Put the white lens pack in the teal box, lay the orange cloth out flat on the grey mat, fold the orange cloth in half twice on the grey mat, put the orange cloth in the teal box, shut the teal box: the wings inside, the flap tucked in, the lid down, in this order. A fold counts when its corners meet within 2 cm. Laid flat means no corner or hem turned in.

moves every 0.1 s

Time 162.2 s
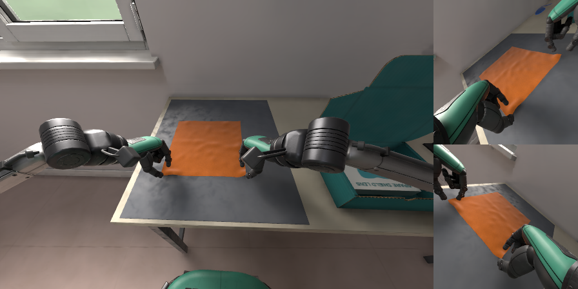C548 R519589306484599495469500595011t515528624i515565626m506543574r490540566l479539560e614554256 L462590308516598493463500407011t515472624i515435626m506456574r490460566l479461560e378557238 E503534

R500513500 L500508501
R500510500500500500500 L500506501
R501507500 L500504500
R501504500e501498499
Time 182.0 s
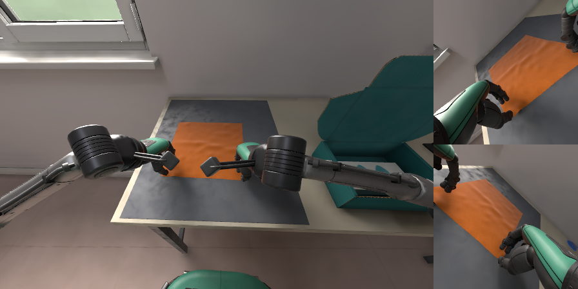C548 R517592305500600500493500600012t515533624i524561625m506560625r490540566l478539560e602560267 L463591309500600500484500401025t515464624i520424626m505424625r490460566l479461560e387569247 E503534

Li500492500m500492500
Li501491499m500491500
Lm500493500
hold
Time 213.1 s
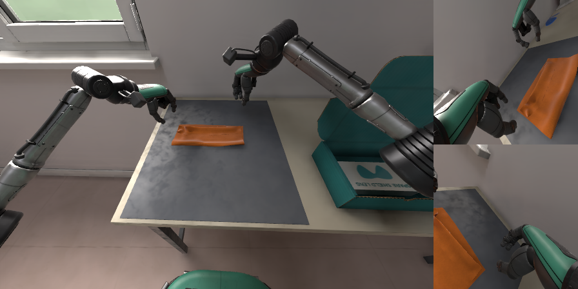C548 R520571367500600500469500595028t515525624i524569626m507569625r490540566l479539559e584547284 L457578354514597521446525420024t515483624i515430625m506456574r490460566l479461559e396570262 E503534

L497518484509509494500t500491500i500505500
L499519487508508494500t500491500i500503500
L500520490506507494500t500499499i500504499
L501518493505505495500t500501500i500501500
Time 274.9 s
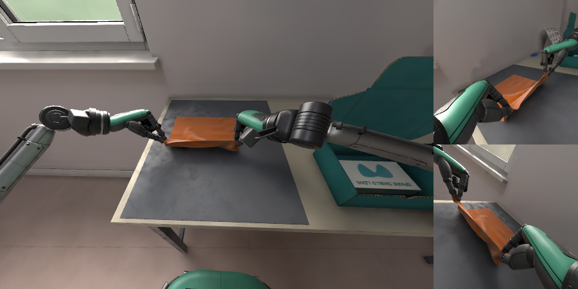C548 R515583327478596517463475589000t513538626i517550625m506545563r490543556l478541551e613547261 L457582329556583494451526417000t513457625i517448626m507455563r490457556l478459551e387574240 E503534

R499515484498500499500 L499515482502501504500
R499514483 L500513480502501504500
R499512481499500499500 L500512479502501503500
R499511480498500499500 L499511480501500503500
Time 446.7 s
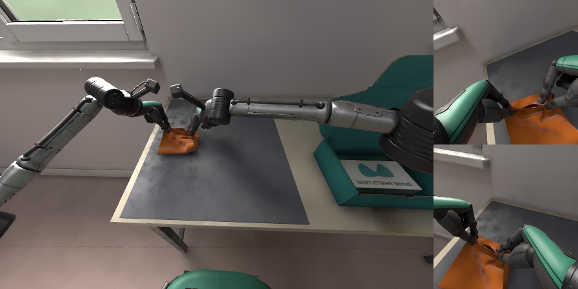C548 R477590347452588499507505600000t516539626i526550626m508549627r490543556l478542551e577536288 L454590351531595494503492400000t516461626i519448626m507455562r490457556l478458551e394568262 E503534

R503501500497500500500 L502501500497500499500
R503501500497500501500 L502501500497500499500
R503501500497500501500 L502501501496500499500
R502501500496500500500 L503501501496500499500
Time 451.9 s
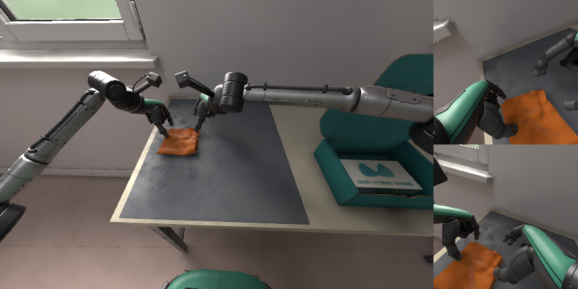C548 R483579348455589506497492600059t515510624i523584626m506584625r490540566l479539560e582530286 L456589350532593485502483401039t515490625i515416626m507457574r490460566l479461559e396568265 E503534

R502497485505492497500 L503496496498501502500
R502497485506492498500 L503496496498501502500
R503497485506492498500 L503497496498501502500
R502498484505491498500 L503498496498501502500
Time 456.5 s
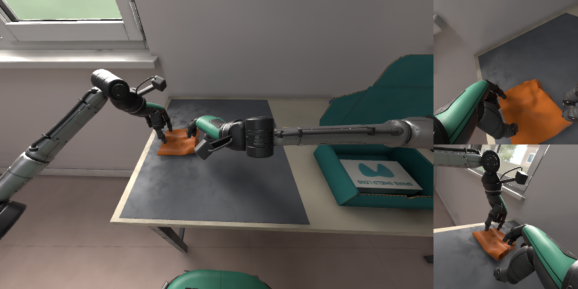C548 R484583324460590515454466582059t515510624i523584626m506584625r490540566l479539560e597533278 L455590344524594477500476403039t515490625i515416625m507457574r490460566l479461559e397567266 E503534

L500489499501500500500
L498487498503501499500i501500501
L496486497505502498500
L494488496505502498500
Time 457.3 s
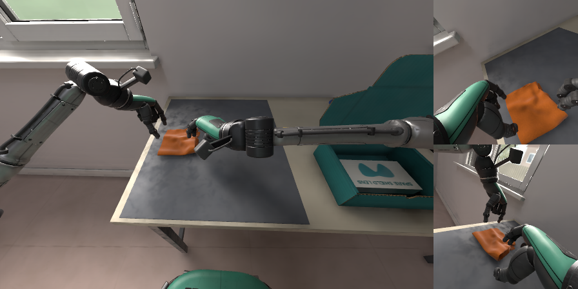C548 R484583324460590515454466582059t515510624i523584626m506584625r490540566l479539560e597533278 L452582343527595485496485401039t515490625i515416626m507457574r490460566l479461559e392565262 E503534

hold
hold
R498500500500501500500t500503500i500499500m500497500 L501500501502501499500
R496500499500503500500t500505500i500496500m500495500 L502500502503502497500
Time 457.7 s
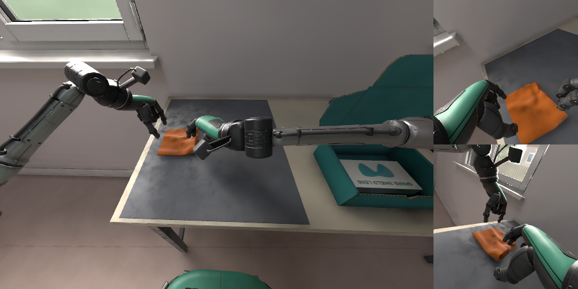C548 R484583324460590515455466582057t515511624i523583626m506583626r490540566l479539560e597533278 L453582343528595486495487401039t515490625i515416626m507457574r490460566l479461559e391565261 E503534

R493502498500505499500t500505500 L503501504504503496500
R490502497501507498500t500504500i500496500m501495500 L504502505506505495500
R488502497501509498500t500504500i500495500m501495500 L506502506508506493500
R488502498501510498500i500498500m500498500l500500499 L506503507509506492500
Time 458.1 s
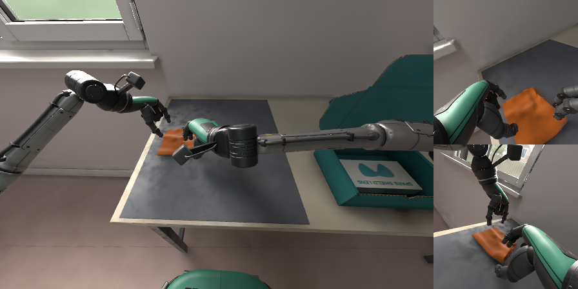C548 R480584323464591520464466587046t515516624i523578626m507577626r490540566l479539560e592536281 L455583346535593493486498401039t515490625i515416626m507457574r490460566l479461559e391567259 E503534

R487501498501511498500t500511499i500494499m500495499r500500498l500500498 L505503506509507492500
R487502498501511498500t500501500i500498500m500499500r500501500l500499500 L505502505509507492500
R487503498501510498500i500499500r500500501l500500501 L505503504509506493500
R487503499500510497500r500500501e472501510 L504504504507506493500
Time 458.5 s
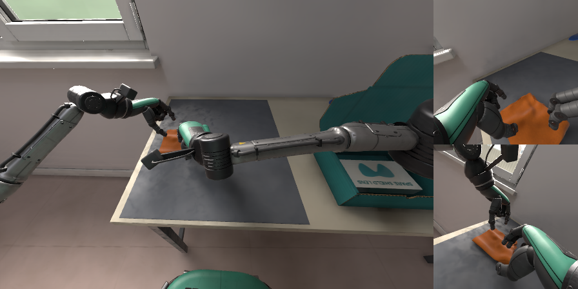C548 R474585323471592527477466591041t515519624i523575626m507575625r490540566l479539560e581539286 L458584348545590501477512404039t515490625i515416626m507457574r490460566l479461559e390570254 E503534

R487504500500511497500 L504504504505505494500
R486505501499511497500 L505504504504504496500
R487506501499511497500 L505506503503504497500
R489505502499511497500 L505506502503504496500
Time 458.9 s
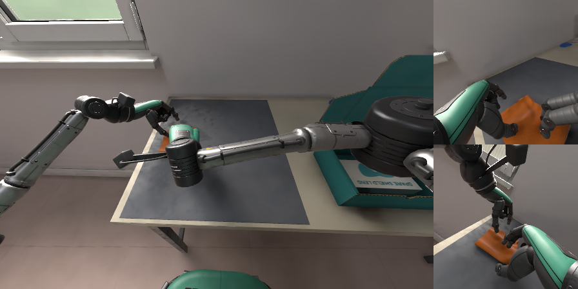C548 R469588324480593529491468594042t515518624i523575626m507575625r490540566l479539560e568540289 L460586350550586502471519406039t515490625i515416626m507457574r490460566l479461559e392572253 E503534

R490505503499511497500e471501504 L504505502503504496500
R492505502500510496500 L502505501503504497500
R494504501500508497500 L501505501502503498500
R496503501500505499500 L501504500501502498500
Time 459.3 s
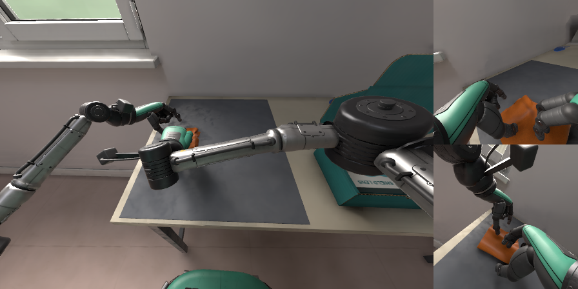C548 R466589325488594531503469595042t515518624i523575626m507575625r490540566l479539560e557541290 L461588351554584503467524409039t515490625i515416626m507457574r490460566l479461559e393574253 E503534

R498503502 L501503500
R499503502 L501503500
R499503503 L500503500
R499503503 L500503500
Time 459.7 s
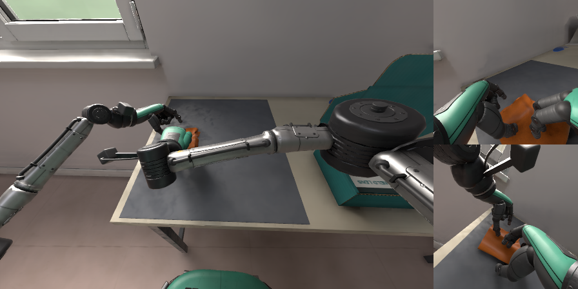C548 R466591326488594531503469595042t515518624i523575626m507575625r490540566l479539560e556542290 L461590351555584503467524409039t515490625i515416626m507457574r490460566l479461559e393575252 E503534

R500502503 L500502500
R500501503 L500502499
hold
hold
hold
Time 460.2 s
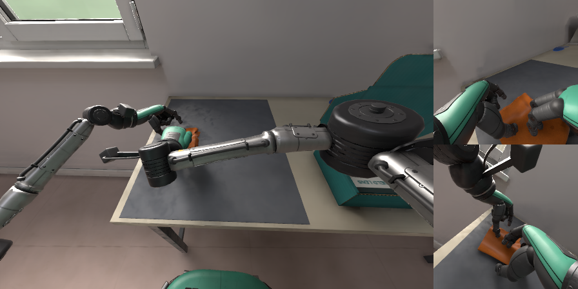C548 R465592327488594531503469595042t515518624i523575626m507575625r490540566l479539560e556542290 L461591350555584503467524409039t515490625i515416626m507457574r490460566l479461559e393576252 E503534

R501500502500501499500 L499501500
R501501503 L499502500
R500501504
R500501503
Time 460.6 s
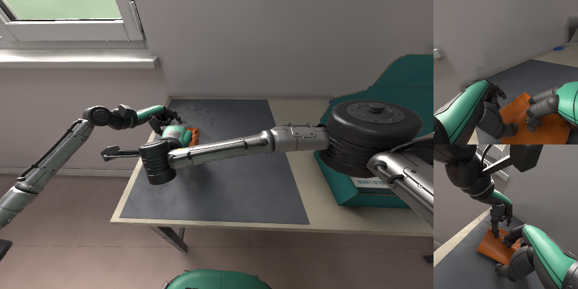C548 R466592328489594531504469595043t515518624i523575626m507575625r490540566l479539560e555542290 L461591351555584503467524409039t515490625i515416626m507457574r490460566l479461559e393576252 E503534

R501500503 L501501500
R501500504
R501499504501500500500
R500498503502500500500
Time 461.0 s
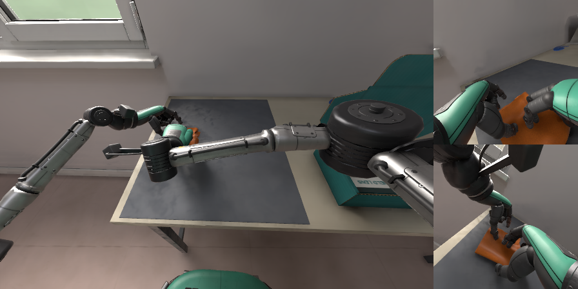C548 R466592330489594532504469595043t515518624i523575626m507575625r490540566l479539560e555542290 L461591351555584503467524409039t515490625i515416626m507457574r490460566l479461559e394576252 E503534

R500496502503500500500
R500495502504500500500
R500494502505500500500
R500494502505500500500
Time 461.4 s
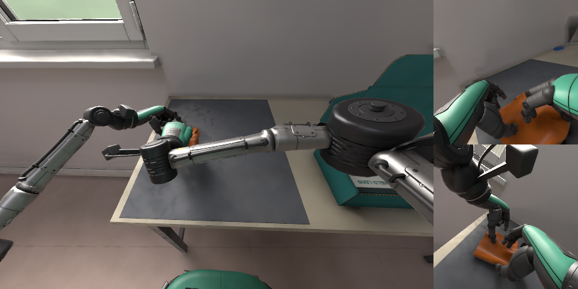C548 R466589331489592537504463593043t515518624i523575626m507575625r490540566l479539560e555542290 L461591351555584503467524409039t515490625i515416626m507457574r490460566l479461559e394576252 E503534

R501495502505500500500
R501496502505500500500e498495500 Lt499500499
R500496502504500500500
R499496501504500500500
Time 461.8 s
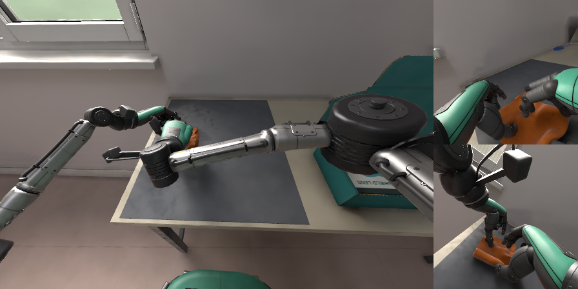C548 R466588332489589544504457590043t515518624i523575626m507575625r490540566l479539560e555540291 L461592351555584503467524409039t515490624i515416626m507457574r490460566l479461559e394576252 E503534

R500497501505500499500
R499497502505500499500 L500500500t500500501
R499497502504500500500
R500498503504500500500
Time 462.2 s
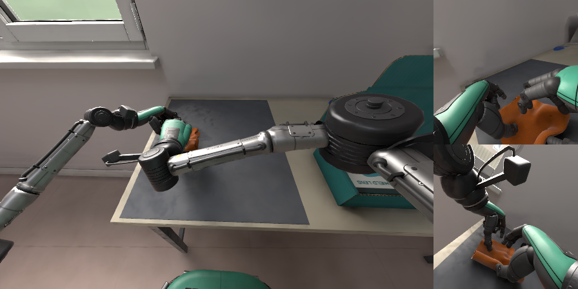C548 R466587333490586550503450587043t515518624i523575626m507575625r490540566l479539560e554540291 L461592351555584503467524409039t515490625i515416626m507457574r490460566l479461559e394576252 E503534

R501499502503500500500
R500500501503500500500
R500500501
R500501501
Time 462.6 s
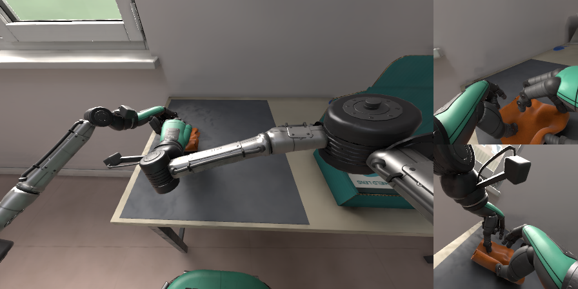C548 R466587334490584553503447585043t515518624i523575626m507575625r490540566l479539560e554540291 L461592351555584502467524409038t515490625i515416626m507457574r490460566l479461559e394576252 E503534

R501501501
hold
hold
hold
R498502497498501499500t500506500i500494500m500495500 Lt499501499
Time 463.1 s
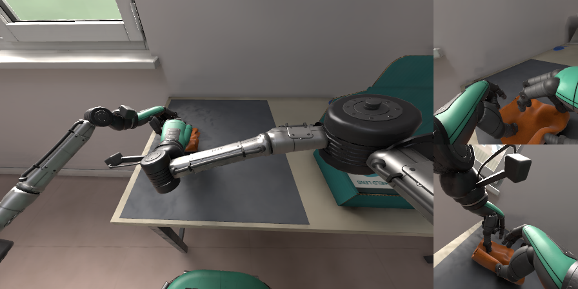C548 R466587334490584553503448585043t515518624i523575626m507575625r490540566l479539560e554540291 L461592351555584502467524409038t515490625i515416626m507457574r490460566l479461559e394576252 E503534

R497505495496502497500
R498506496495501498500i500494500m500495500
R499505498494500500500t500504500i500494500m500495500
R500504498493500500500t500504500i500494500m500495500 L501500500
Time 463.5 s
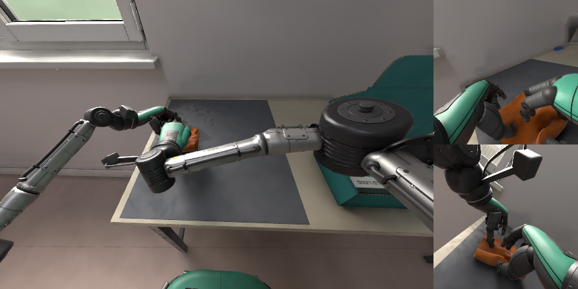C548 R465589333493588546504454589030t515524624i523568626m507569626r490540566l479539560e552542290 L461592351555584502467524409039t515490624i515416626m507457574r490460566l479461559e394576252 E503534

R500504498493500500500t500504500i500494500m500494500
R500504499493500500500t500504500i500494500m500494500e501499501 Lt499500500
R500504499493500500500t500505500i500494500m500494500
R500503500494500501500t500505500i500494500m500494500 Lt499500501
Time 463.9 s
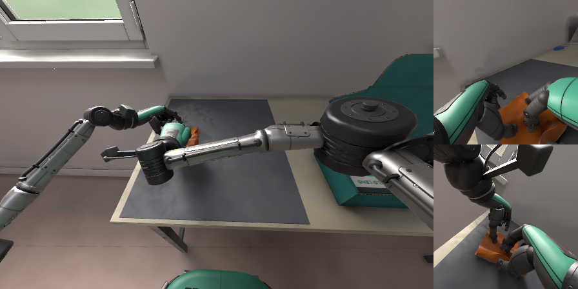C548 R465591331493593537504463593018t515528625i523561626m507562626r490540566l479539560e553541290 L461591351555584502467524409039t515490624i515416626m507457574r490460566l479461559e394576252 E503534

R500503500495500501500t500505500i500494500m500494500
R501502500496500500500t500505500i500493500m500494500
R500502500496500500500t500505500i500493500m500494500
R500501501496500500500t500505500i500493499m500494500 Lt499500500
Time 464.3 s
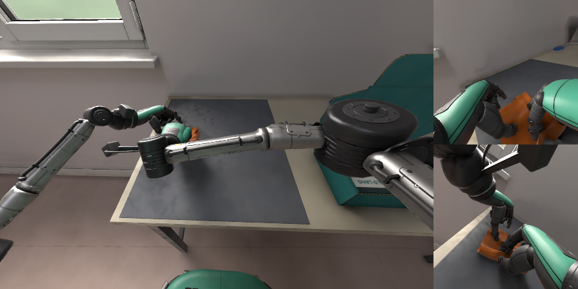C548 R465592331492595530504470595005t515534625i524553626m507555626r490540566l479539560e553542290 L461591351555584502467524409039t515490625i515416626m507457574r490460566l479461559e394576252 E503534

R500500500497500500500t500505500i500493499m500494500
R500500501498500500500t500506500m500494500
R501500501498500500500t500507499i500497499m500495499
R500500500t500505499i499499500m499496498
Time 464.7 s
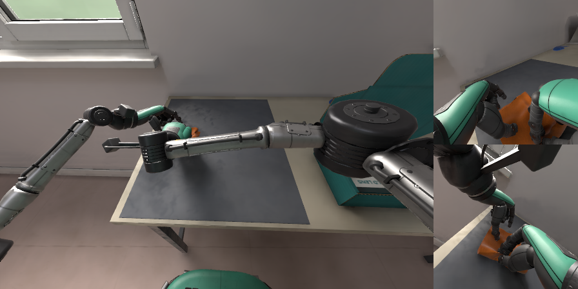C548 R465593331492596526504474596000t515536626i525549625m507551627r490540566l479539560e553542290 L461591351555584502467524409039t515490625i515416626m507457574r490460566l479461559e394576252 E503534

Rt501514495i498494498m499492495r500500499l500500498
R500501500t502522492i496490496m498488494r500500497
Rt503528488i495487494m498486492l501500497 Lt499500499
Rr500500497
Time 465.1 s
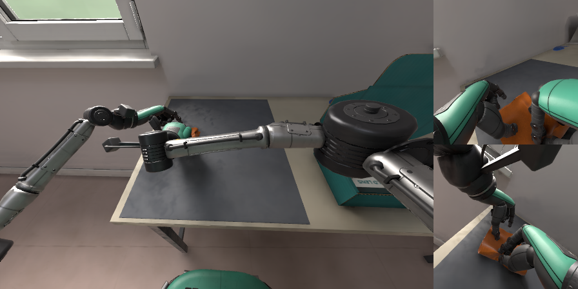C548 R465593331492596526504474596000t515537625i523549625m506549626r490540564l479539558e553542290 L461591351555584502467524409039t515490625i515416626m507457574r490460566l479461559e394576252 E503534

Rt502527489i497488495r500500497l501501497
Rr500500497
Rr500500497l500500498
Rr500500497l500500498
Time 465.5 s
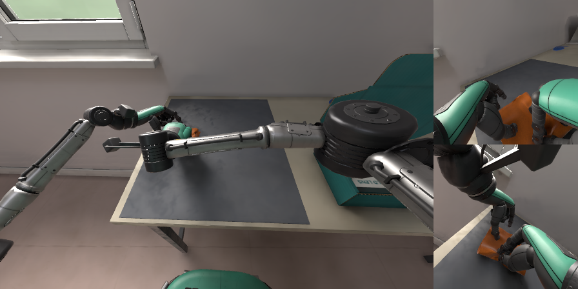C548 R465593331492596526504474597000t516537625i525547625m506549626r490540560l479540555e553542290 L461591351555584502467524409039t515490624i515416626m507457574r490460566l479461559e394576252 E503534

Ri495490496l500500498
Rr500501497l500501498
Rl500501498 Lt500500501
hold
Rr500501499l500501499 L500499500
Rl500501499 L499499500
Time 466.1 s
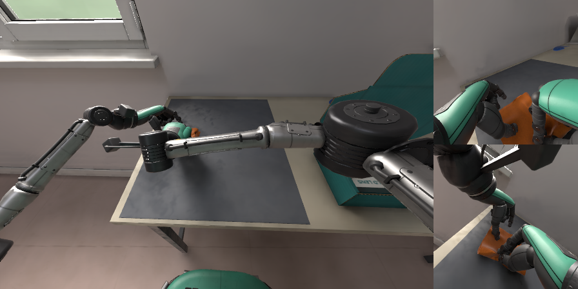C548 R465593331492596526504474596000t516537625i525547625m506549626r490541557l478541551e553542290 L461591351555584502467524409039t515490625i515416626m507457574r490460566l479461559e394576252 E503534

R500499501r499501499 L499498500
R500498501r499501499 L499497500
R500497500 L499495500
R500496500r500501500 L499493500
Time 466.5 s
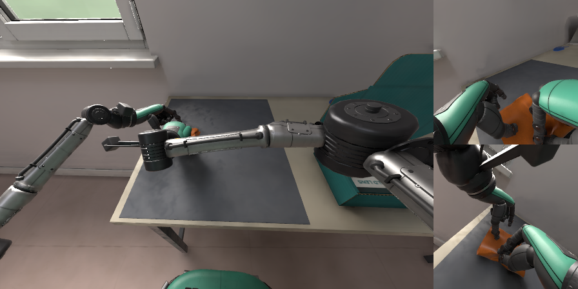C548 R465592331492596526504474597000t516537625i525547625m506549626r490542556l478542551e553542290 L460590350555584503467524409039t515490625i515416626m507457574r490460566l479461559e393575252 E503534

R500500500 L500500500
hold
hold
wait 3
Rt502523491i496492497m499488494
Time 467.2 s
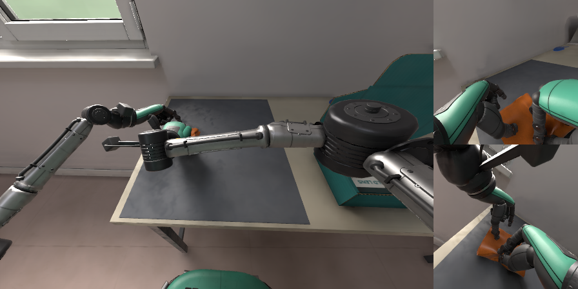C548 R465592331492596526504474597000t516537625i525547625m506549626r490543556l478542551e553542290 L460590351555584503467524409039t515490625i515416626m507457574r490460566l479461559e393575252 E503534

Rt501520492i496493497m499490494
Rt501518494i497494498m500492496
Rt501516495
Rt501515495i498494497m499493496
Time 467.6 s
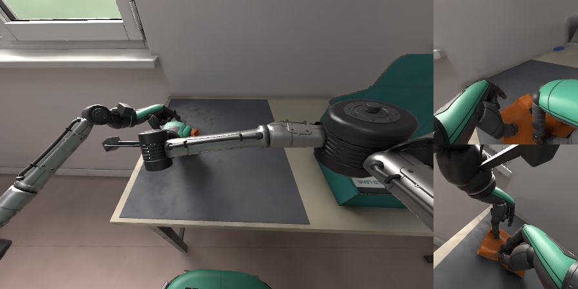C548 R465592331492596526504474597000t516538625i524548625m506548626r490543556l478542551e553542290 L460590351555584503467524409039t515490625i515416626m507457574r490460566l479461559e393575252 E503534

Rm499493497
Rt500514496m499494497
Ri498495498
hold
hold
hold
hold
hold
Rt500513496
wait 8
R500499499 L500499499
R500498499 L500498499
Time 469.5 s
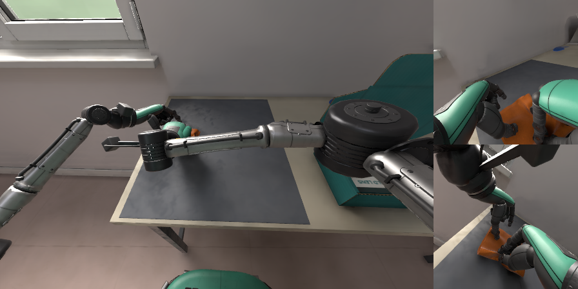C548 R465592331492596526504474597000t515537626i524548625m506548626r490543556l478542551e553542290 L460590350555584503467524409039t515490625i515416626m507457574r490460566l479461559e393575252 E503534

R500498500 L499497500
R500497500 L499495501
R500496500 L498494500
R500495501 L497493500
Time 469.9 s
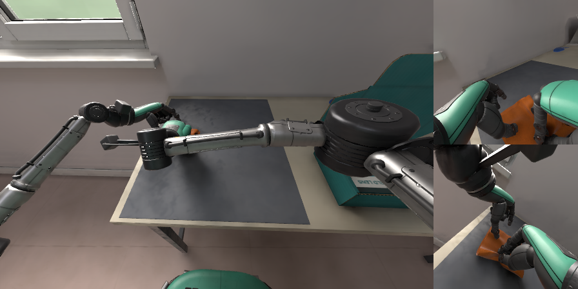C548 R465591331492596526504474597000t515537626i524548625m506548626r490543556l478542551e553542290 L460588350555584503467524409039t515490625i515416626m507457574r490460566l479461559e393575252 E503534

R500494501 L497492501
R500494500 L496492502
R500494500501500500500 L495491502499499501500
R500494500502500500500 L494491502499499502500
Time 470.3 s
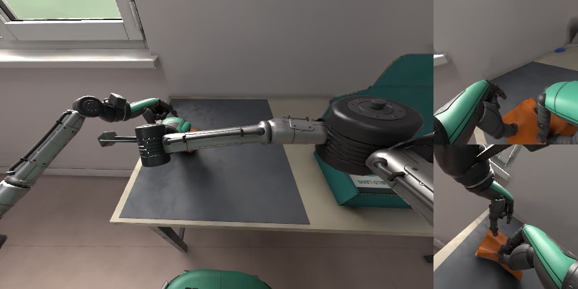C548 R465588332492596527504473596000t515537626i524548625m506548626r490543556l478542551e554541290 L458585351554584503468523408039t515490625i515416626m507457574r490460566l479461559e392573253 E503534

R500493500502500500500 L492490503499499502500
R501492501502500500500 L490489504499499502500
R500493501502500500500 L490489505499499502500
R500494501502500500500 L492491504500499502500
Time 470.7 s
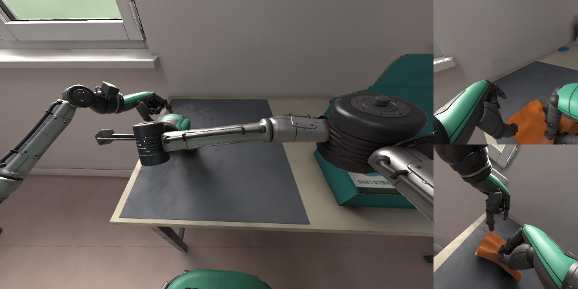C548 R465585332492595530504470595000t515537626i524548625m506548626r490543556l478542551e554540290 L454580353551586502468521408039t515490625i515416626m507457574r490460566l479461559e391571255 E503534

R500495500 L494493503500499501500
R500496500501500500500 L495494502500499501500
L497496500
hold
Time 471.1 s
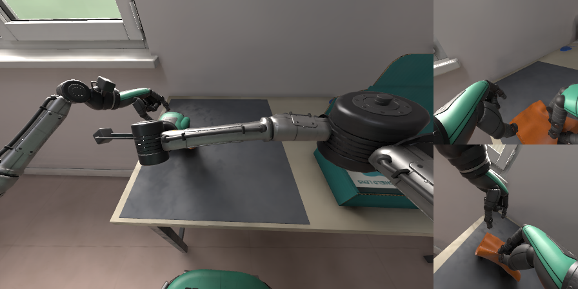C548 R465584333492595531504469595000t515537626i524548625m506548626r490543556l478542551e554539291 L452578354550586503469521407039t515490625i515416626m507457574r490460566l479461559e391569256 E503534

hold
L500500500
R500499499 Lt500504500i500496500
L499501499500501499500t500509500i500490500
L497501498t500514500i500486500
L495502497500502498500
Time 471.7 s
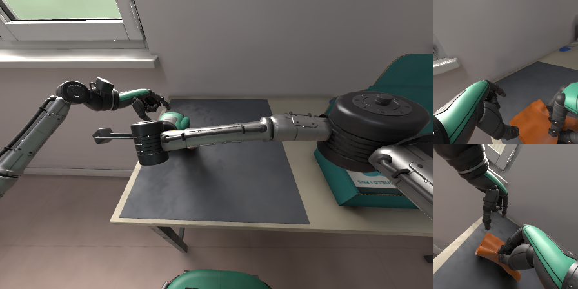C548 R465584332492595531504469595000t515537626i524548625m506548626r490543556l478542551e554539291 L451579354551586502469521407052t515499625i515407626m507457574r490460566l479461559e391569255 E503534

L494502496500502498500
L494504495500503497500
L494505494500504497500
L494505494501504497500
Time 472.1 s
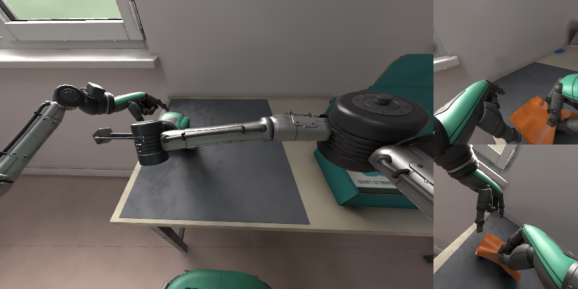C548 R465584332492595531504469595000t515537626i524548625m506548626r490543556l478542551e554539291 L449580351555584500465523409061t515505625i515402626m507457574r490460566l479461559e390570253 E503534

L494505494501504497500
L496505494500504496500
L498507493500504496500
L499507493500503497500
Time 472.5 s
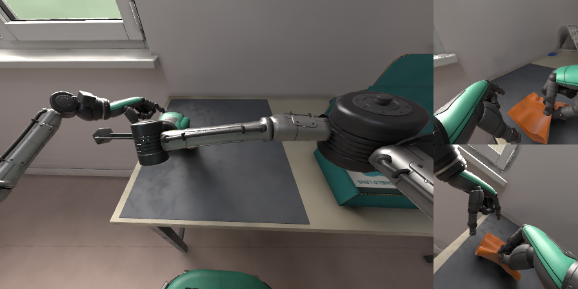C548 R465584332492595531504469595000t515537626i524548625m506548626r490543556l478542551e554539291 L447583349559581498461526411061t515505625i515402626m507457574r490460566l479461559e390572250 E503534

L499507493500503497500
L501508492500504497500
L502510491500504497500
L504510491500503497500
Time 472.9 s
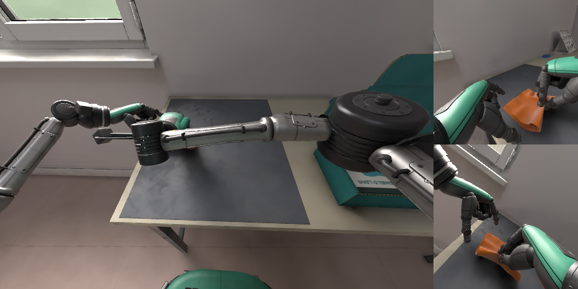C548 R465584332492595531504469595000t515537626i524548625m506548626r490543556l478542551e554539291 L447587345562578494458527414061t515505625i515402626m507457574r490460566l479461559e391575247 E503534

L506509492500503497500
L507506494500503497500
L506504497500503498500
L508502498
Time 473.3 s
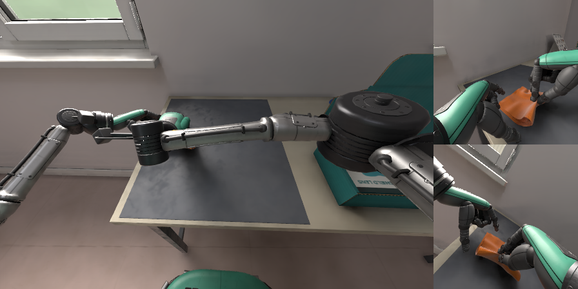C548 R465584332492595531504469595000t515537626i524548625m506548626r490543556l478542551e554539291 L450590343565576492455529415061t515505625i515402626m507457574r490460566l479461559e392577246 E503534

L511501499
L513500500
L513499500
L513499499
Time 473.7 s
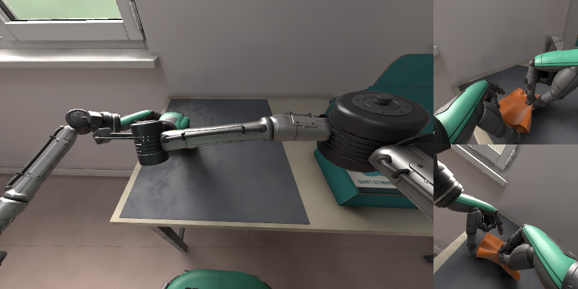C548 R465584332492595531504469595000t515537626i524548625m506548626r490543556l478542551e554539291 L455590342565575491455529416061t515505625i515402626m507457574r490460566l479461559e393578247 E503534

L512499498
L510498499
L507497501
L505496504
